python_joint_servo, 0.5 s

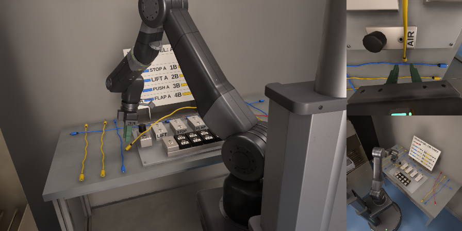R joints -40 45 79 16 51 108, 491 345 61, -6 23 -97, -97 -22 1, 30. Torso joints 465. Base. Camera -451 244 523, 92 -9 -38, -13 -99 -7
arm.servo_j([-0.701, 0.778, 1.386, 0.279, 0.888, 1.879])
arm.gripper.move(0.030)
torso.move(0.465)
base.move(0.000, 0.000, 0.000)

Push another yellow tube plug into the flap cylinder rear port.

arm.servo_j([-0.706, 0.790, 1.391, 0.268, 0.873, 1.885])
